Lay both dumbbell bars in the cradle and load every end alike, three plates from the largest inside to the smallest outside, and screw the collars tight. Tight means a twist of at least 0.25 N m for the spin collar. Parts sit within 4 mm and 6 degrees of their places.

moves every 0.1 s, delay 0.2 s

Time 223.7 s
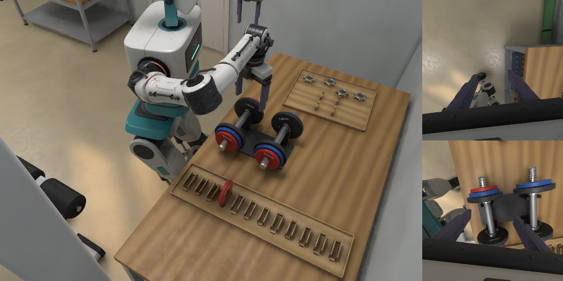C549 R529702466500600500560500420106e487637404 L540708620500600500592500460075e479672652

R488502460499518500500e470507476
R488502460499518501500e470509479
R488501460499518501500
R488501461500518500500
R488502460500518500500
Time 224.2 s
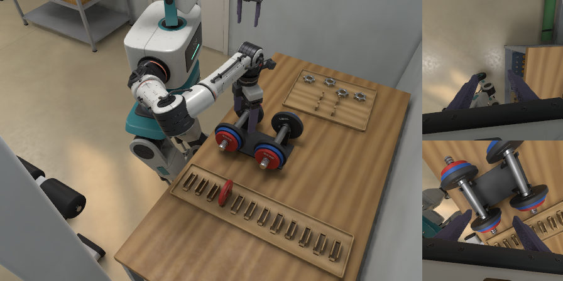C549 R522703444500600500529500404103e469642391 L540708620500600500592500460075e479672652

R489501460499518501500
R490501460499518501500
R490501460499518500500
R490501460499518500500e474511493
R491501460499518500500
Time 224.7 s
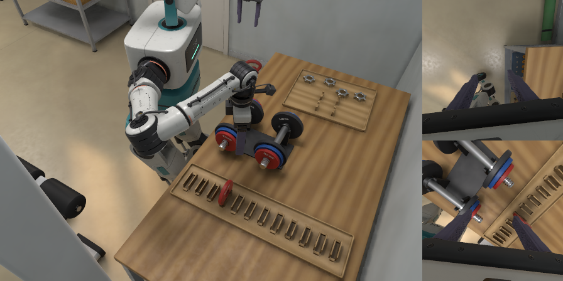C549 R516704421500600501494501400103e453651384 L540708620500600500592500460075e479672652

R489502460499518501500
R488503461500518501500
R490505464500518500500
R492508469499516500500
R495515477499510500500
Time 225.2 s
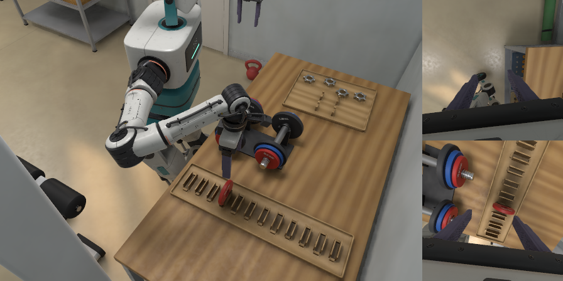C549 R509706400500600501459501409103e440658381 L540708620500600500592500460075e479671652

R497524485499505500500
R499530493
R501533498
R501533500
R500532500
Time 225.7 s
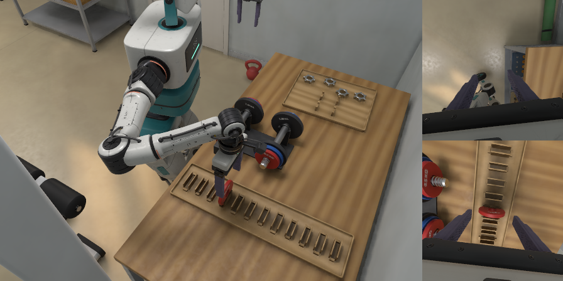C549 R508719393500600500450500413103e436664381 L540708620500600500592500460075e479671652

R500528500
R499522500
R499517500
R500514500
R500511500
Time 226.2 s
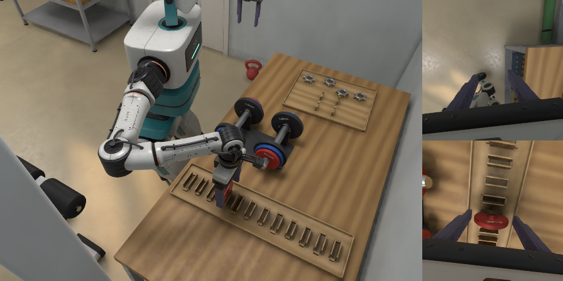C549 R508734393500600500450500413103e434666381 L540708620500600500592500460075e479671652

R500510500
R500506500
hold
hold
R500500500500500500460
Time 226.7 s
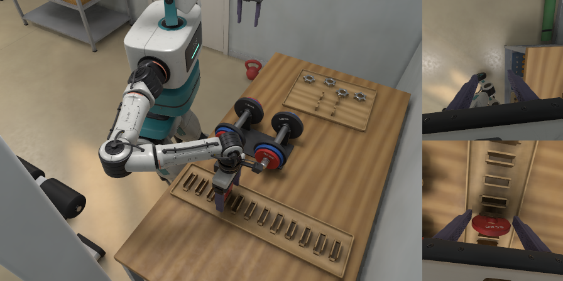C549 R508738393500600500450500413103e434667381 L540708620500600500592500460075e479671652

R500500500500500500460
R500500500500500500460
hold
R500500499500500500460
R500500499500500500490
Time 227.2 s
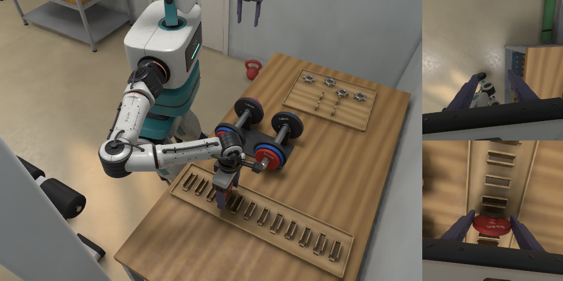C549 R508738393500600500450500413088e434667381 L540708620500600500592500460075e479671652

R500500500500500500490
R500500500500500500490
hold
hold
hold
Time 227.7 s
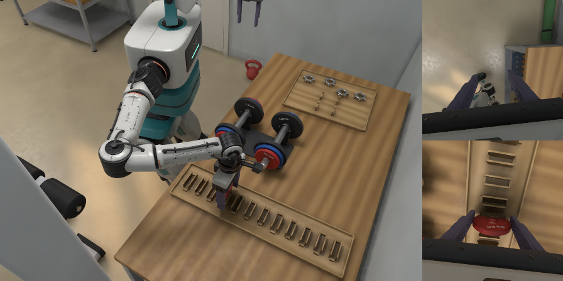C549 R508738393500600500450500413088e434667381 L540708620500600500592500460075e479671652

hold
R499492500
R499483500
R500471501
R500463501
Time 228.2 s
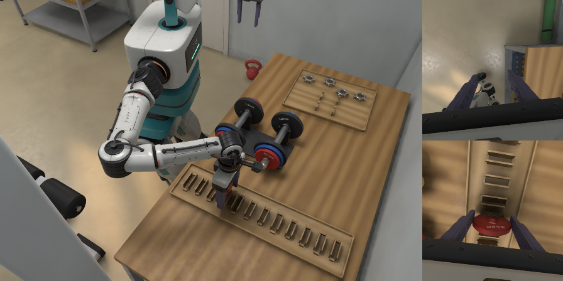C549 R508735393500600500450500413088e434667381 L540708620500600500592500460075e479671652

R499462500
R499464499
R500466500e505490501
R501467501e507487501
R503466503
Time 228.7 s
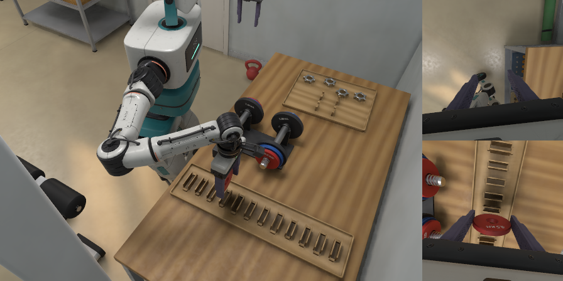C549 R507716393500600500450500413088e435664381 L540708620500600500592500460075e479671652

R505467507
R508471512499496500500
R512477517499492500500
R518485524498488500500
R523493530497484499500
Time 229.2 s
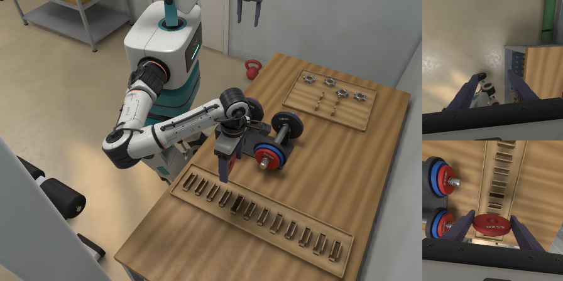C549 R511700398500600499456499410088e442656382 L540708620500600500592500460075e479672652

R526497534497482499500
R527497537498482499500e531480510
R529498538498482499500e534480513
R530499538498482499500e536483515
R531499537498482499500e536485517
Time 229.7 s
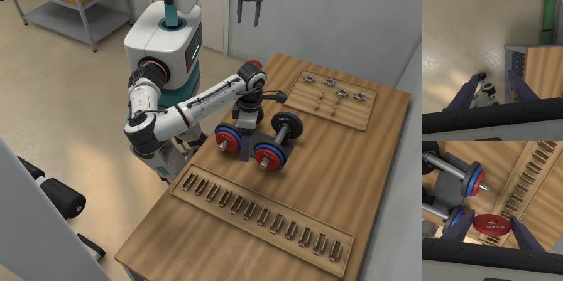C549 R526698416502600494487494401088e459645387 L540708620500600500592500460075e479672652

R531498536498482499500e536487520
R530497536498482499500e535489521
R530498536498482499500e534490523
R530498536498482499500e532492525
R529498537498482498500e531494527
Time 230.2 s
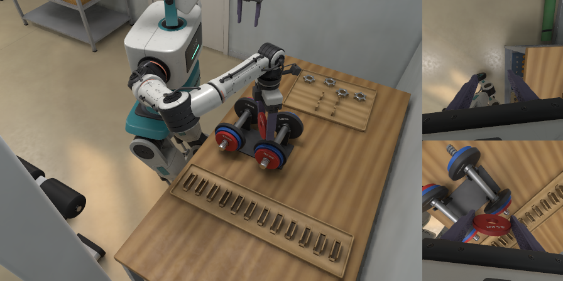C549 R543698436505599491522490403088e480638398 L540708620500600500592500460075e479671652

R528497537497482498500e530495528
R528498537497482499500e529496530
R529499537498482499500e527498532
R530501537498482498500e525501533
R531500537497482498500e525502536
